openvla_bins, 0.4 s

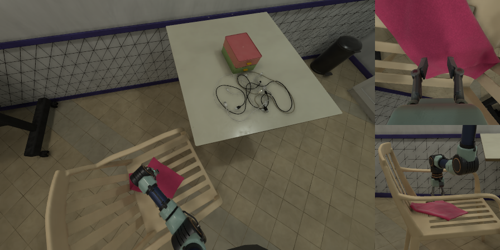R -213 317 791, 0 36 93, -80 56 -21, 45. Base. Camera 1345, 0 -36 -93

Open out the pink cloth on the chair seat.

129 133 139 128 128 128 121 128 128 128
